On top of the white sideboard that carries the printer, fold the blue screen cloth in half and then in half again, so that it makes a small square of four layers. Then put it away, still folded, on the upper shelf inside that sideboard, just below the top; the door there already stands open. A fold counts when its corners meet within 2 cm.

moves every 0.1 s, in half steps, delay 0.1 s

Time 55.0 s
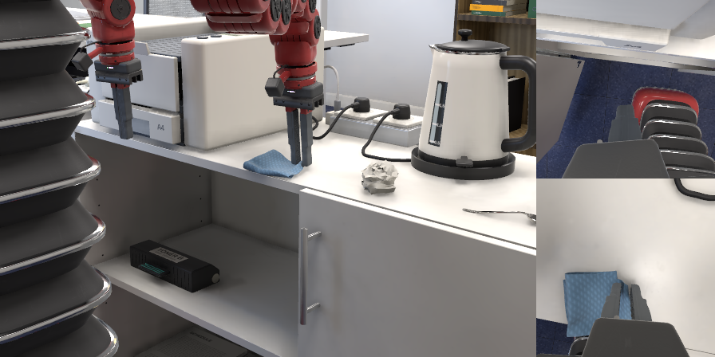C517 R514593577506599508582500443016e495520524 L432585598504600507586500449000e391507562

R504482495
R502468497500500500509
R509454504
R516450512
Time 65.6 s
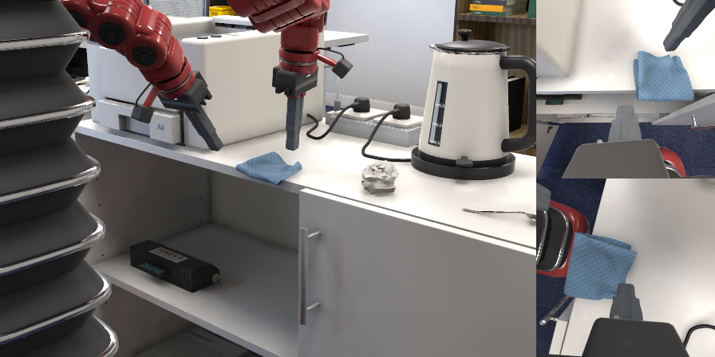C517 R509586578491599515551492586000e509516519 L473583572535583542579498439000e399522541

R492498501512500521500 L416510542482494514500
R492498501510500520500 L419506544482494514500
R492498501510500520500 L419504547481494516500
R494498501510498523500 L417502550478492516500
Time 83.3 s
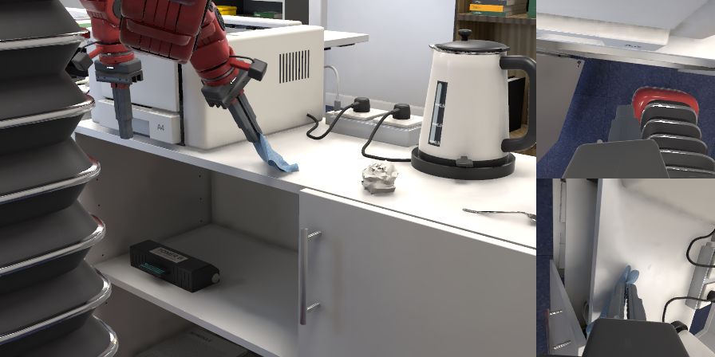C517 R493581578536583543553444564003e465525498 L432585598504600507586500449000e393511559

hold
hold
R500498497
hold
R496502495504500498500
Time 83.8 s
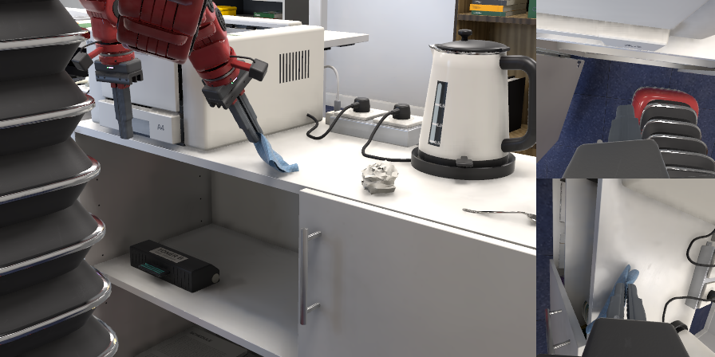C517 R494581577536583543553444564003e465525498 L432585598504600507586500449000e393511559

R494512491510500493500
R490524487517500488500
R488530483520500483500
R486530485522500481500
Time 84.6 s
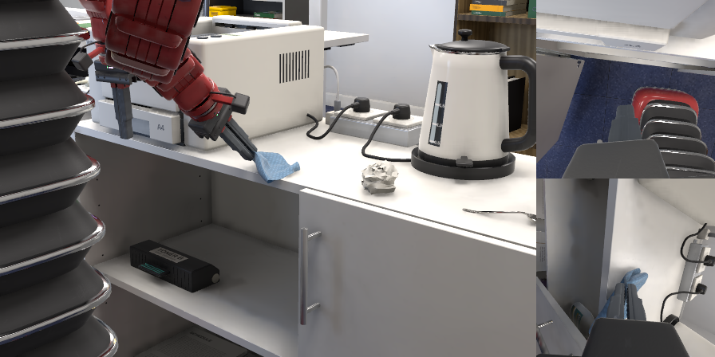C517 R491589574548567556543426552003e461530488 L432585598504600507586500449000e393511559

R490520490513498492500
R492510491509498494518
R495506494
R496504495501500498513
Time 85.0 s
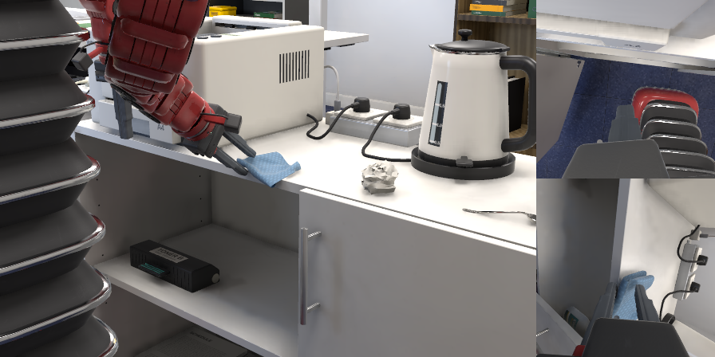C517 R490592573550561561539421547025e462532485 L432585598504600507586500449000e393511559

R498502496
R498500496500500500510
R498500496
R498500496
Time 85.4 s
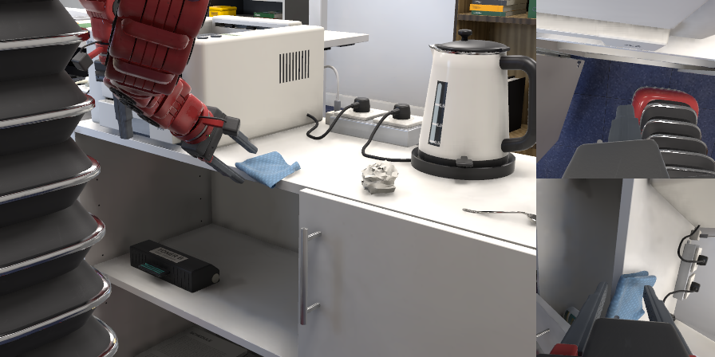C517 R490592573550561561539421547047e462532485 L432585598504600507586500449000e393511559

R498500496
R495496494
R490488487
R484480478
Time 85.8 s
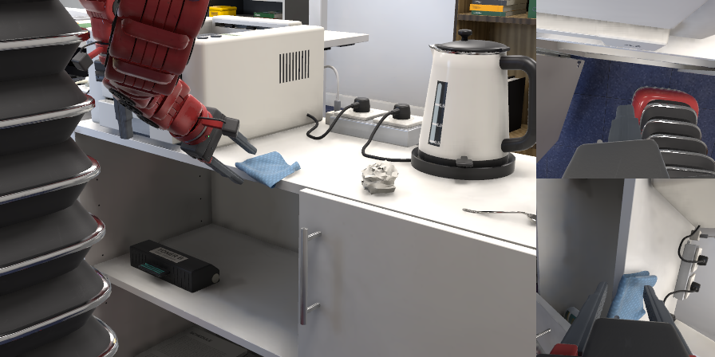C517 R489592572550561561539421547047e461532485 L432585598504600507586500449000e393511559

R477472470
R479474472
R486480482
hold
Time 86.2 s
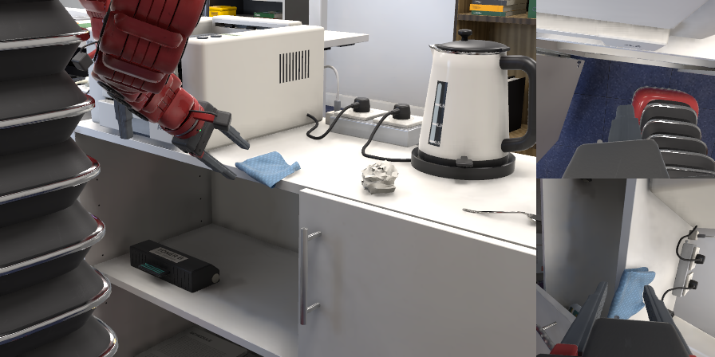C517 R486588568550562561539421548047e459530480 L432585598504600507586500449000e393511559

hold
R498498499
hold
R500496497497500500500
R507490498487498508500
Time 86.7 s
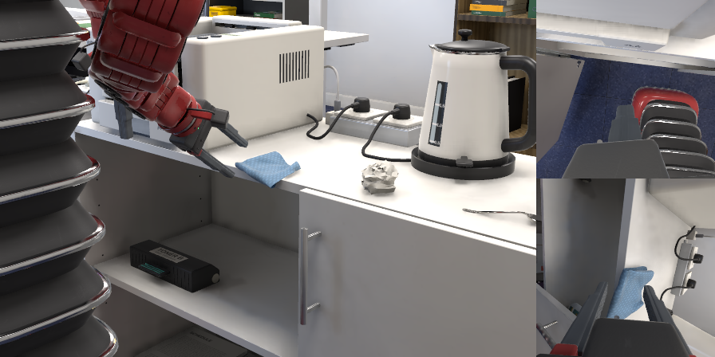C517 R486588568550561561539421547047e459530480 L432585598504600507586500449000e393511559

R516480499475496516500
R522474501467494523500
R525472504466492525500
R526480502463490525500
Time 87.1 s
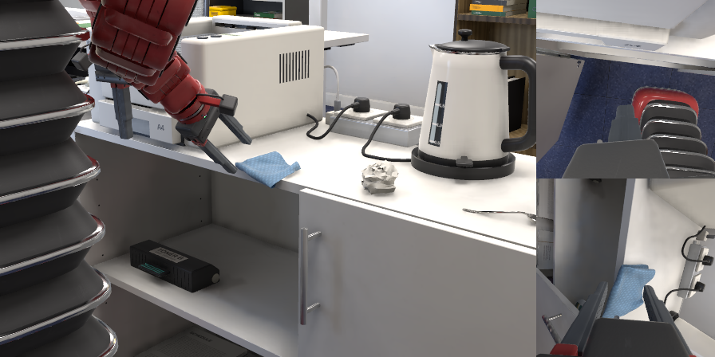C517 R488585568543573553544432558047e459526484 L432585598504600507586500449000e393511559

R528486503462488527500
R535492504462488527500
R539498502461488525497
R544502498461490525497
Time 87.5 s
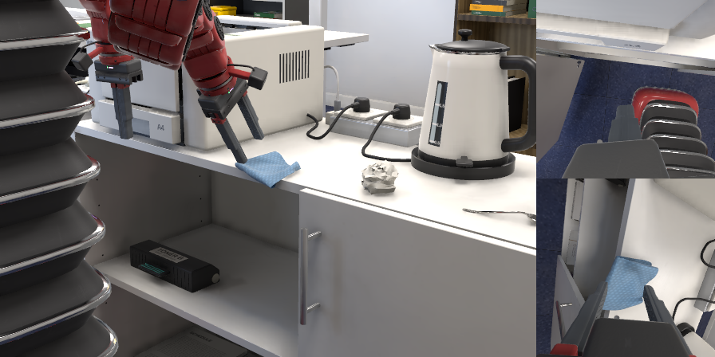C517 R493584569529587539549452573047e468524495 L432585598504600507586500449000e393511559

R548506496459490527500
R551506496459490527500
R554506495459490527500
R552504494459492527500
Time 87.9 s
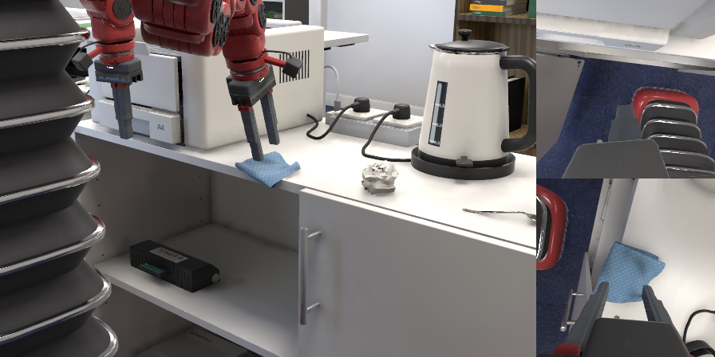C517 R500585569514597520549476583044e479522510 L432585598504600507586500449000e393511559

R550502493462492524500
R538498496474494518500
R520498493
hold
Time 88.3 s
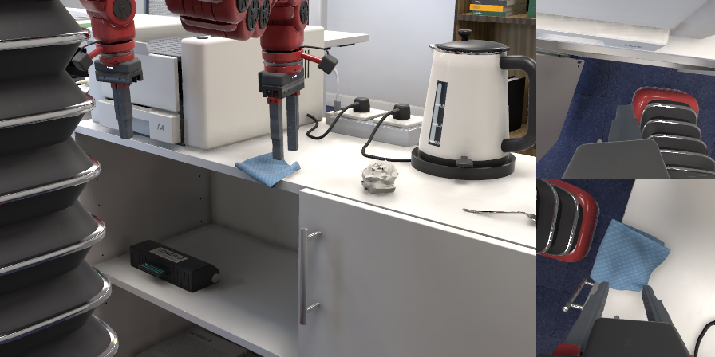C517 R508586569501600502547498588044e490519522 L432585598504600507586500449000e393511559

hold
hold
hold
R501504498500498500503
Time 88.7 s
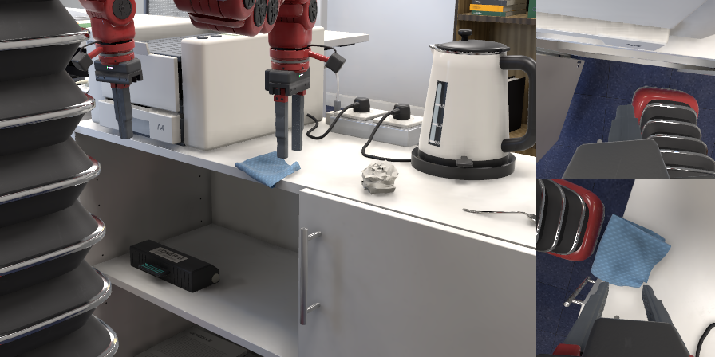C517 R508586569500600501547499588044e491519522 L432585598504600507586500449000e393511559

R502510501500498500505
R502514501500496500500
R502516501500496500500
R503524500500496500500
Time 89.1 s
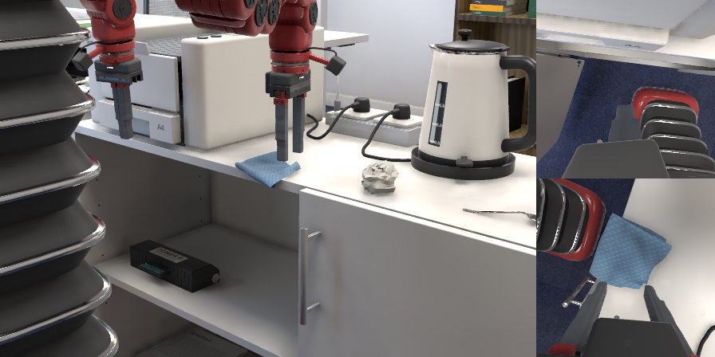C517 R508588569500600500546500589049e491519523 L432585598504600507586500449000e393511559

R503530500
R501532498
R501528498
R500520497
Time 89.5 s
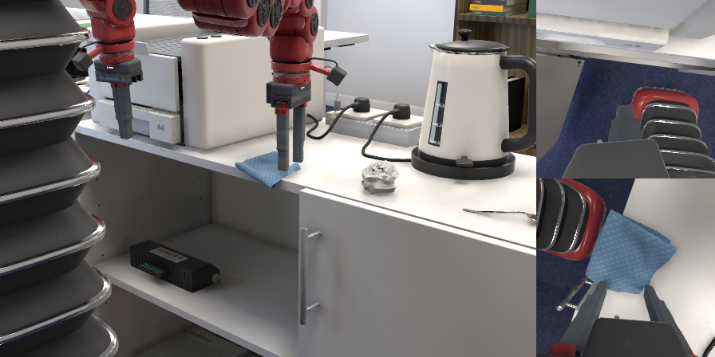C517 R509593569500600500544500590049e492520523 L432585598504600507586500449000e393511559

hold
hold
R501502498500500500495
hold
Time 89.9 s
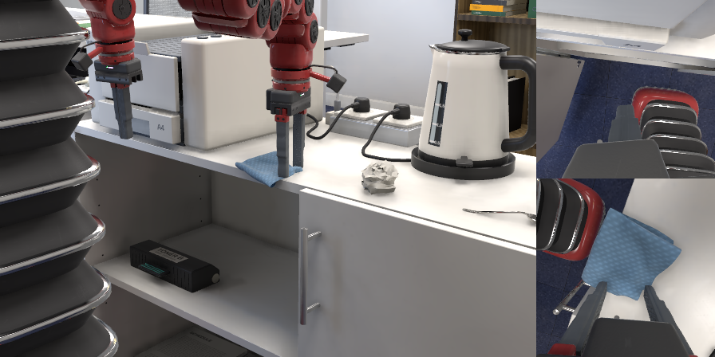C517 R509594569500600500544500590049e492521523 L432585597504600507586500449000e393511559

hold
R500502497
R498502496500500500496
hold
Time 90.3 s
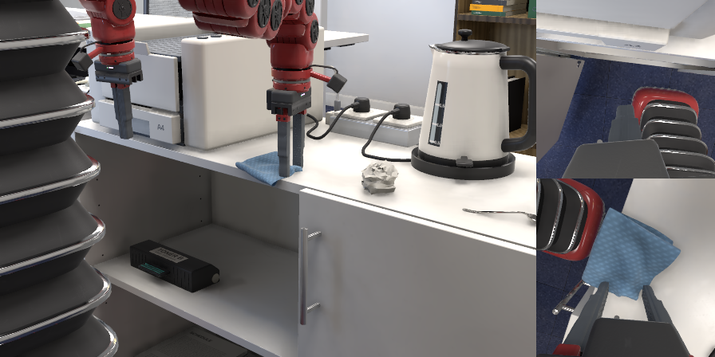C517 R509594569500600500544500590041e492521523 L432585598504600507586500449000e393511559

hold
hold
R500502497498500499496
hold
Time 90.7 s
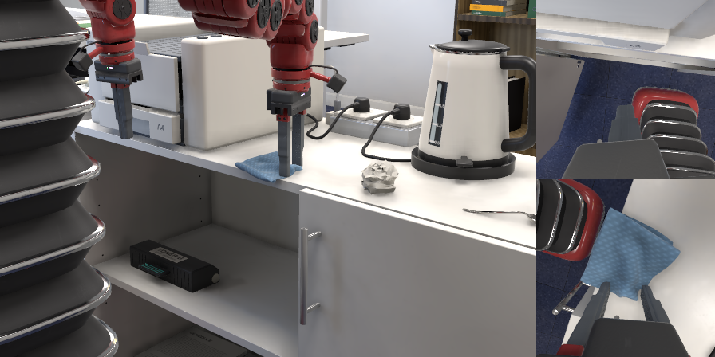C517 R509594569500600501544499590037e492521523 L432585598504600507586500449000e393511559

hold
hold
R500502497500500500497
R500502497500500500496
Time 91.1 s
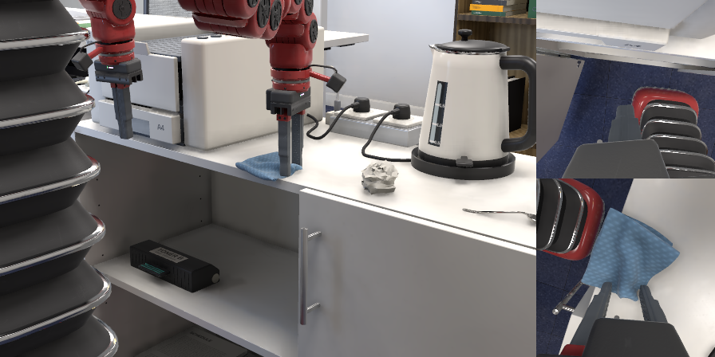C517 R509594569501600500544499590034e492521523 L432585598504600507586500449000e393511559

hold
R498502496499500502503
hold
hold
R500502497
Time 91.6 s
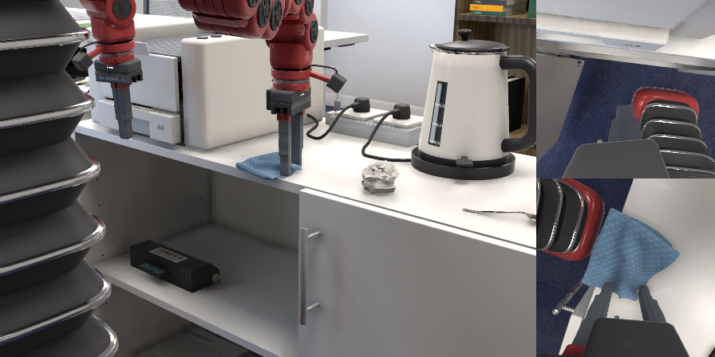C517 R509594569500600500544500590036e492521523 L432585598504600507586500449000e393511559

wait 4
R500498497
R500494497
R500482500
R498470503
R497456508
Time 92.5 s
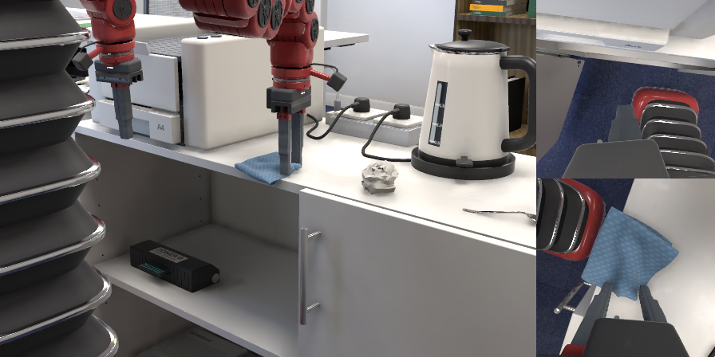C517 R509592569500600500544500590036e492520523 L432585598504600507586500449000e393511559

R496452509
R498462506
hold
hold
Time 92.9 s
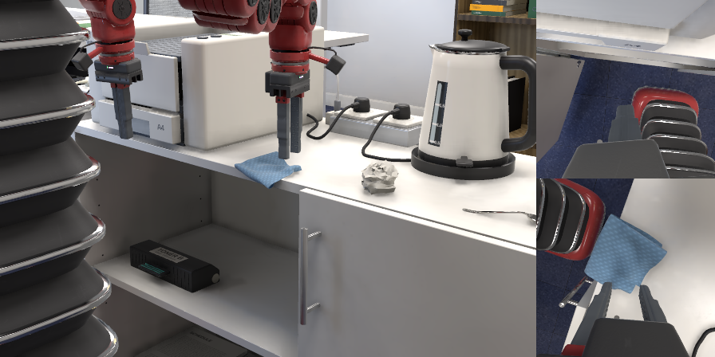C517 R508586571500600500544500590036e492518524 L432585598504600507586500449000e393511559

hold
hold
R501498498501486498500
R501498498501470498500e502500501
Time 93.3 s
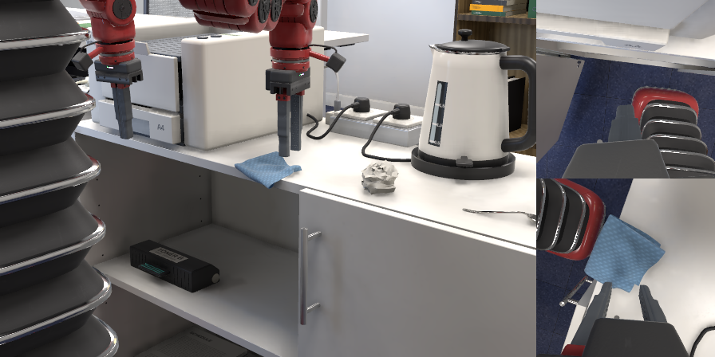C517 R508586571500600500543500590036e492518525 L432585598504600507586500449000e393511559

R501500498500458500500
R501500498500452500500
R503500500500452500500
R503498500500452500500
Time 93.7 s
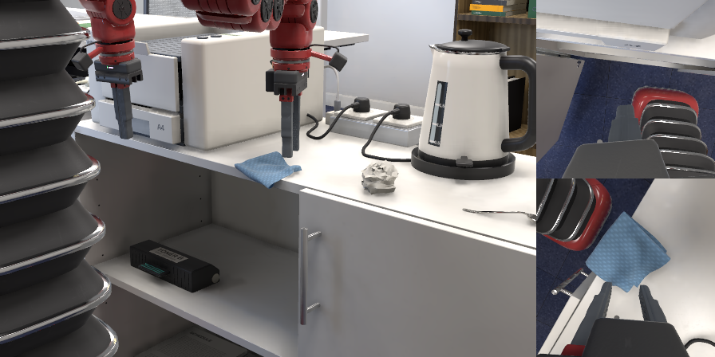C517 R509586571500600500520500598036e493518524 L432585598504600507586500449000e393511559

R503498500500452500500
R503498500500452500497
R502500501500450500500
R503500500500450500500
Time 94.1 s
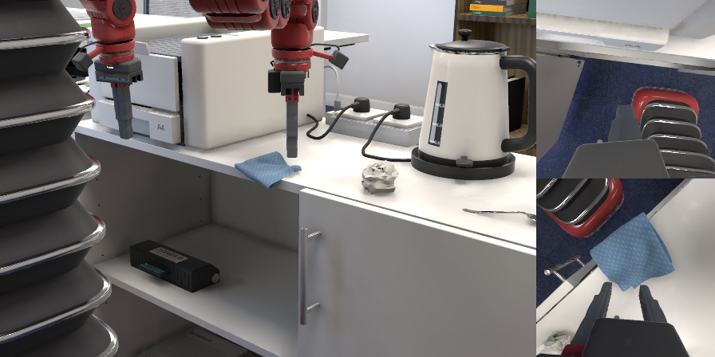C517 R509586571500600500493500600035e496518524 L432585598504600507586500449000e393511559

R503500500500452500500
R501498498502452501500
R504498498502452501500
R504498498500452500500
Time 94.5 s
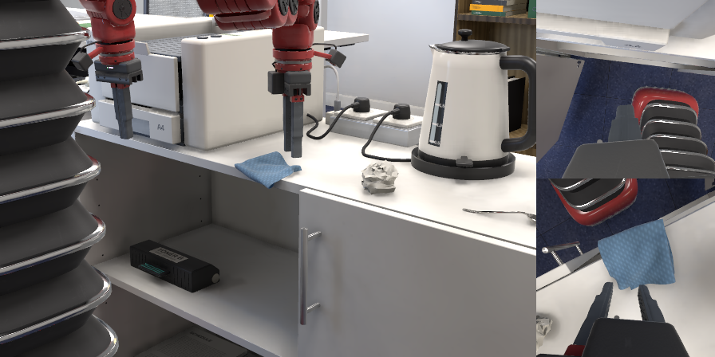C517 R510586571500600500467500594033e498518524 L432585598504600507586500449000e393511559

R503500500500452500500
R503500500501452498500
R501500498500452500500
R501500498500454500500
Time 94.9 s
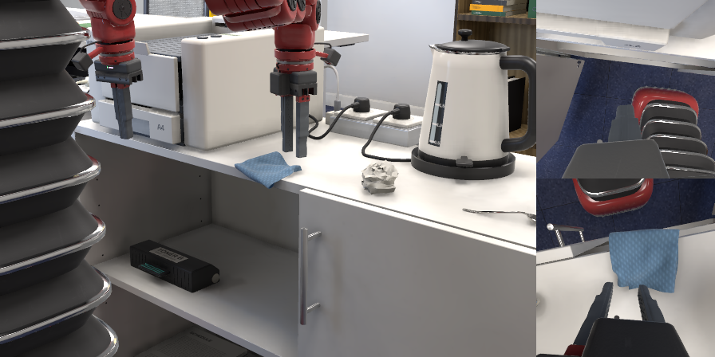C517 R510587572500600500443500582033e500517523 L432585598504600507586500449000e393511559

R502498497500466500500
hold
hold
hold
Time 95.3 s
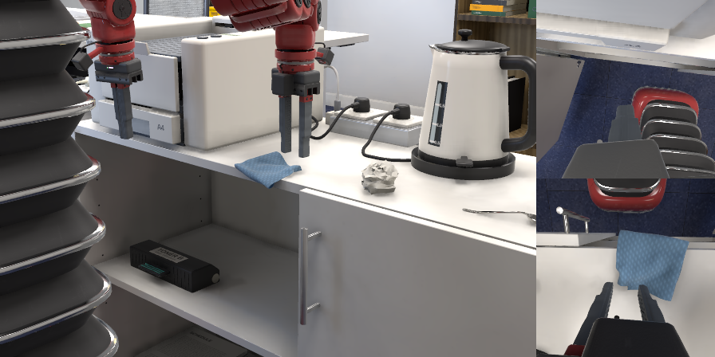C517 R511587572500600500431500573033e502517523 L432585598504600507586500449000e393511559

hold
R502500494500514507504
R504502488499528514508
R506502485499540522500
R508502483497544523505
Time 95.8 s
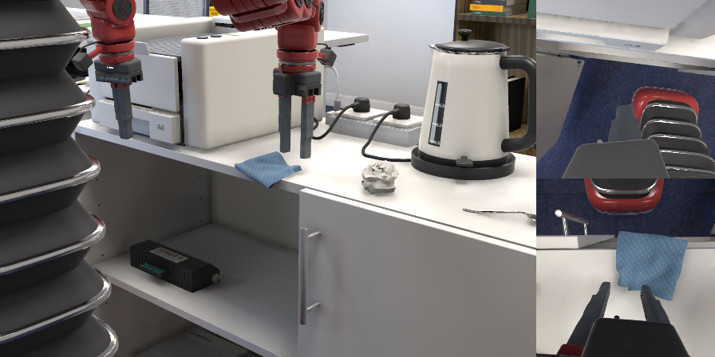C517 R511587571496600500438497578041e504517523 L432585598504600507586500449000e393511559

R508502483497546523500
R508502483497546523505
R506502485497546523500
R506500485499546524505
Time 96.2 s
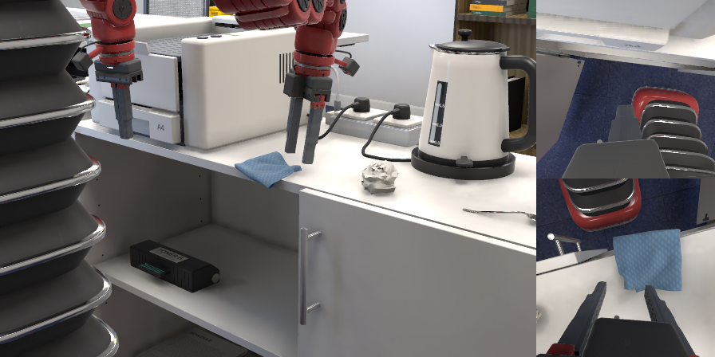C517 R512588568483599501460492591051e508518521 L432585598504600507586500449000e393511559

R508500486499546524500
R508500486499546524505
R508500486497546523500
R508500486497546523504
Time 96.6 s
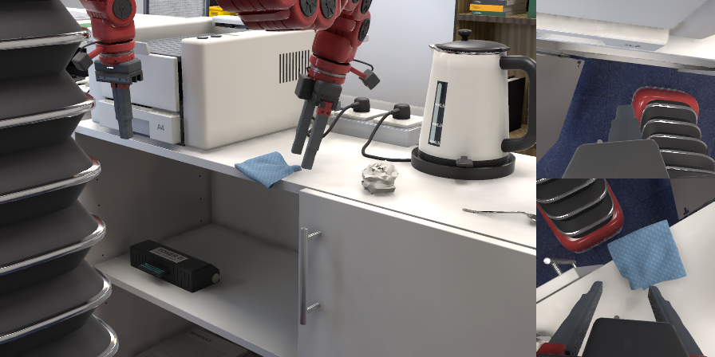C517 R513588566471595506486489598061e511519518 L432585598504600507586500449000e393511559

R508500486497546523500
R510500487499546524505
R510500487499546524500
R510500487497546523505
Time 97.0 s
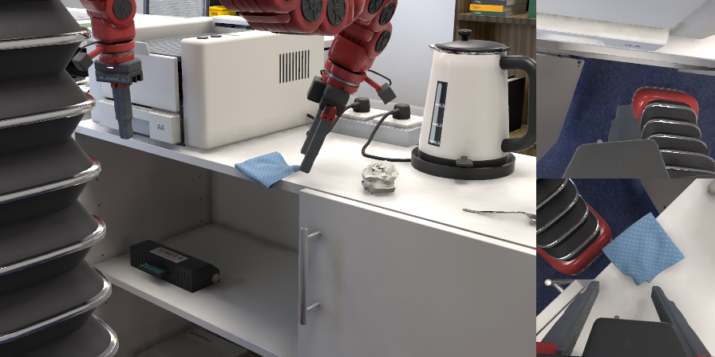C517 R515588565461591514513491599070e515520514 L432585598504600507586500449000e393511559

R508500486497546523500
R510498487497546523505
R510498487500546523500
R511498488499544522500
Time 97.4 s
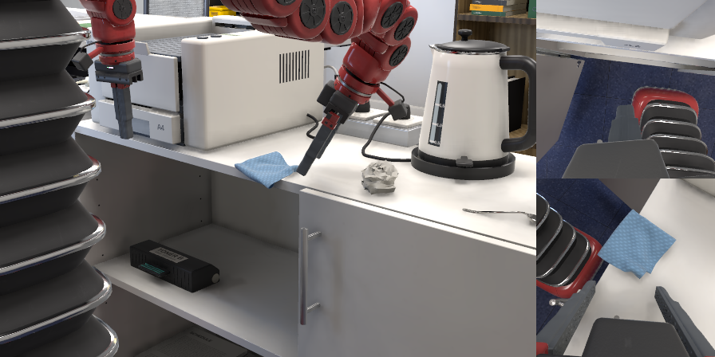C517 R516589563454586523538496592080e516522509 L432585598504600507586500449000e393511559

R507498490501532516500
hold
R501498498500506503500
R500498500
